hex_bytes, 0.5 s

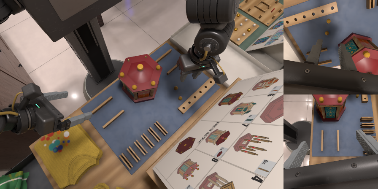R -208 435 136, 50 74 45, 78 -15 -61, 109. L 165 487 257, -1 100 0, -97 -1 -23, 37. Base. Camera 703, -1 93 36, 100 1 0

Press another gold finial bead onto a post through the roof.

80080080080080080003289C7779818197F954AAA7800800800
